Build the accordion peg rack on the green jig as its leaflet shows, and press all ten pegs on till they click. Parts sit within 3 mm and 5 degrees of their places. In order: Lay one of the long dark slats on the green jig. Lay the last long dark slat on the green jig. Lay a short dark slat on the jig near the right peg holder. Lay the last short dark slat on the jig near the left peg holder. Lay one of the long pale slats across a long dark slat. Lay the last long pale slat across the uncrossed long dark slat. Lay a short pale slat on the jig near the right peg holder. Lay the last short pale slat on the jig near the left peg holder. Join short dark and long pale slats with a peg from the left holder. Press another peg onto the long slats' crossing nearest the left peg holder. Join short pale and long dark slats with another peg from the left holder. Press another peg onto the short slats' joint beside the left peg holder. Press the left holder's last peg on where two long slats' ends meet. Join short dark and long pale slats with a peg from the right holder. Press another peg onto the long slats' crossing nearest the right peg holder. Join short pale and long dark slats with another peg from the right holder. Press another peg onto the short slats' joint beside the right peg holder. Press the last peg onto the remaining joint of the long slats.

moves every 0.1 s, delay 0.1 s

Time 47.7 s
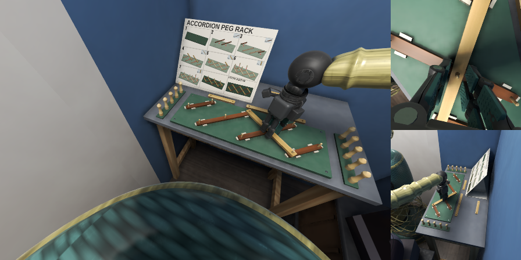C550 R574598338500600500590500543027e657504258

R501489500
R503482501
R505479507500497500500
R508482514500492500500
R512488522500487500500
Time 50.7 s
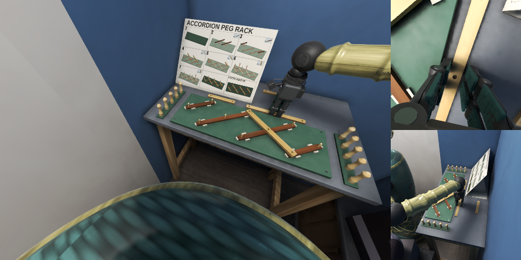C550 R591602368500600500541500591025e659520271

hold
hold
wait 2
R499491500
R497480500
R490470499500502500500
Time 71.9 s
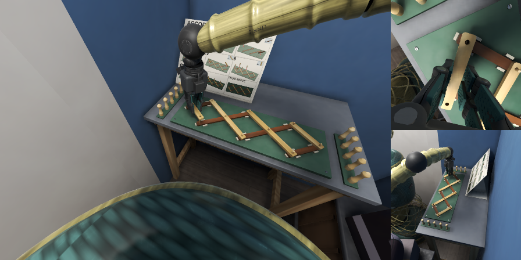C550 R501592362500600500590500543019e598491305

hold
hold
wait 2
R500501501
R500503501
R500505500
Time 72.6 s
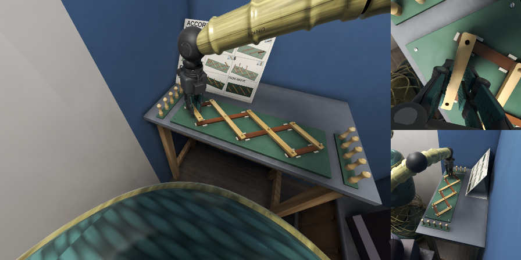C550 R501592362500600500590500543019e598491306

R500506499
R500506499500500501500
R500505500
R500505500
R499506500
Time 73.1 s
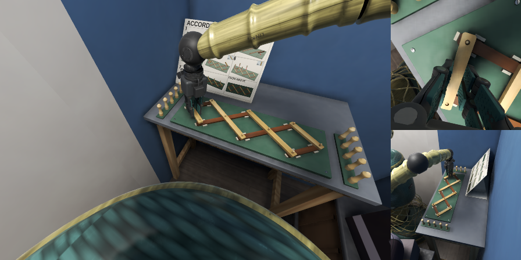C550 R501596362500600500590501543019e598492307

R499506500
R500505500
R500503500
hold
hold
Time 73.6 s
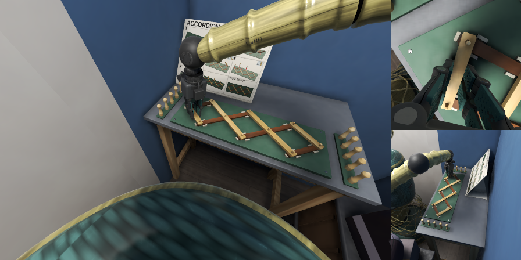C550 R501598362500600499590500543019e598493308

R500500500500500500514
R500500500500500500512
hold
hold
hold
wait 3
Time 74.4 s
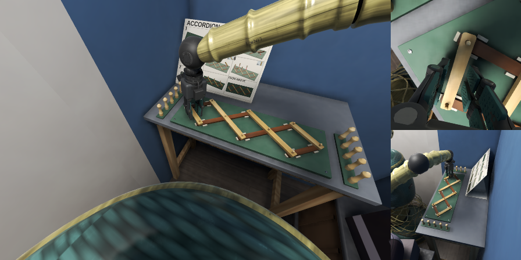C550 R501598362500600499590500543031e598493308

R499494500
R498484500
R497473506500502500500
R494465514500505500500
R491466524500510500500
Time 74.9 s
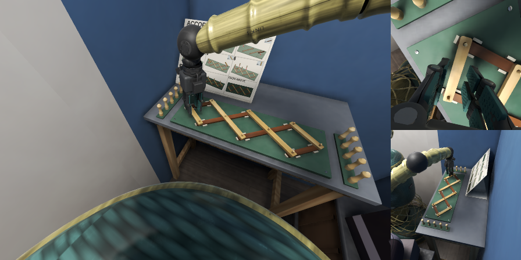C550 R500587365500600500592501540032e597490306

R487475531500515500500
R486487533500518500500
R488495531500519499500
R489498528500520500500
R489499526501520500500
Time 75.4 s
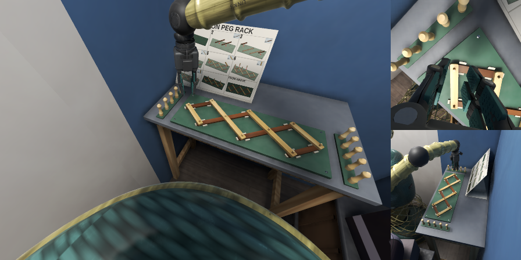C550 R493580381500600499600500508032e584489309

R489500526501519500500
R488501527501519500500
R488502529501519500500
R489502529501518500500
R490504529500516500500e482518516
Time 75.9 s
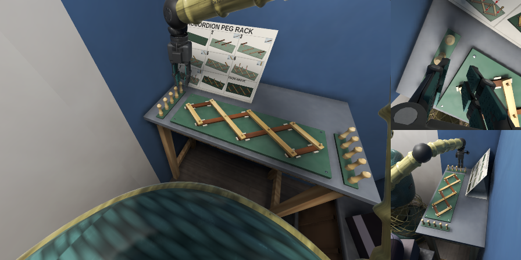C550 R487580396500600500596500473032e570492315

R490507527500513500500e486523518
R493511523501510500500e487518514
R496512514501506500500
R497509506
R499505502
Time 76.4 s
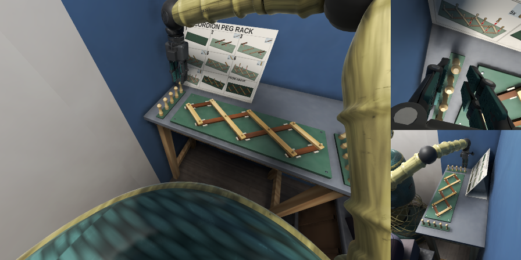C550 R484585406499600499591500459032e565500321

hold
hold
hold
R501506501
R502513502
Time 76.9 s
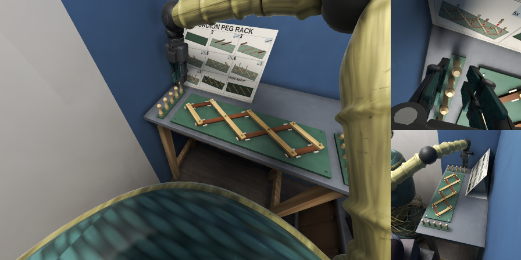C550 R484587407499600500591500459032e565501322

R502519502
R501522501501500499500
R500522499
R499520498
R500514500
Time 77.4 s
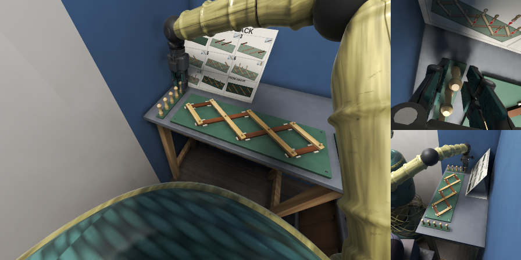C550 R484598407500600500591500459032e565505324

R500509501
R500504500
hold
hold
R500500500500500500468
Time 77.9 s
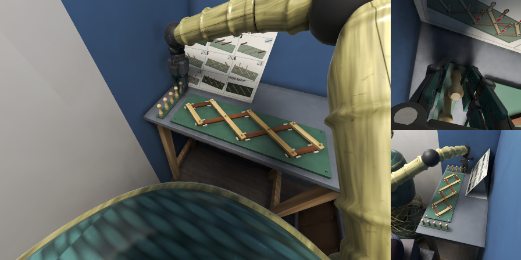C550 R484600407500600500591500459032e565506325

R500500500
hold
hold
hold
hold
R500490500
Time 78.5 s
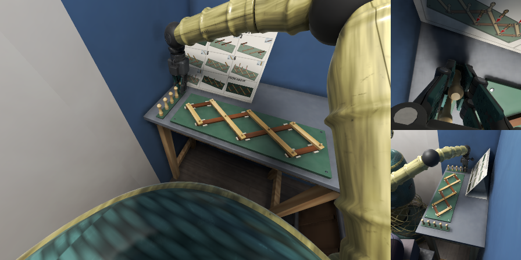C550 R484600407500600500591500459014e565506325

R502480500
R510470498
R520467494
R534473487
R544485481e539480479
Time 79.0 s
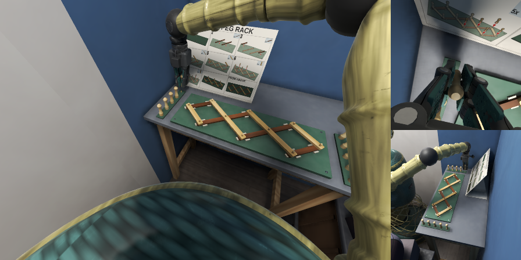C550 R493586404500600501591500459014e573498319

R547495476e542482478
R544500472e541485478
R539501470499500500500e538487477
R535502469e534488477
R529505472
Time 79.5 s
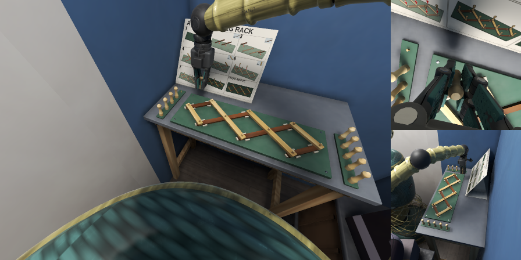C550 R515585390500600501591501459014e594490306

R523508477
R513510486
R506510493499500500500
R502507497
hold
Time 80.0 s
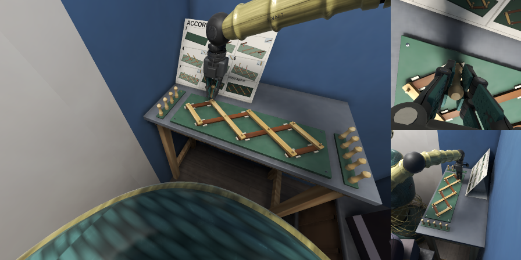C550 R522590382500600500591500459014e601489302

hold
hold
hold
R500501500
R500502499
R500504499
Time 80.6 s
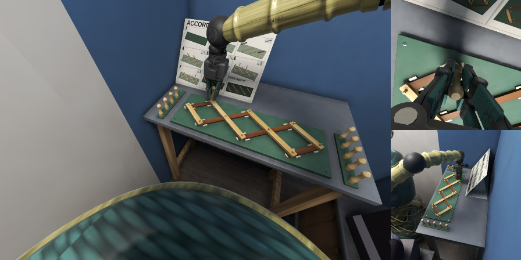C550 R522590382500600500591500459014e601489303

R501505500
R501505500
R500505500
R500507499
R501508499
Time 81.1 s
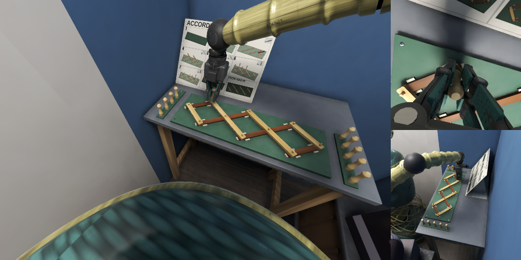C550 R522593382500600500591501459014e601490303

R501508499
R501509499
R500509499
R500505500
R500501500
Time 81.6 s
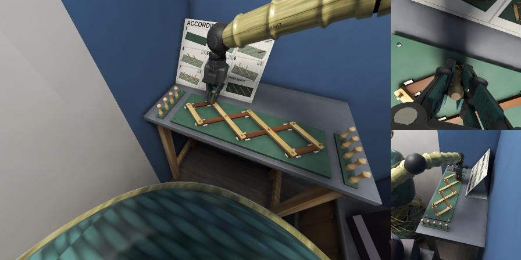C550 R522594383500600500591501459014e601491304

R500500500
hold
hold
R500500500500500500518
hold
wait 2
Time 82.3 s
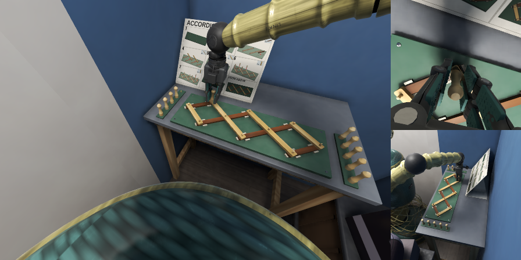C550 R522594382500600500591500459032e601491304

R499495499
R499485499
R500474499
R501466500
R500466501
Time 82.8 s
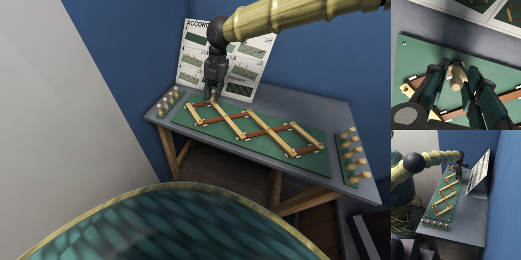C550 R523585382500600500591500459032e602487301

R496470501
R484478502
R468484503
R454491503
R448496504
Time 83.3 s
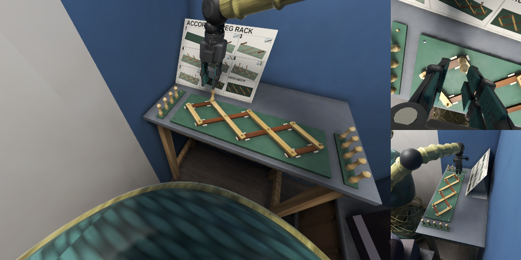C550 R510573383500600500591500459032e593484302

R446500503
R446503503
R448506503
R453511504
R463516504e468508512
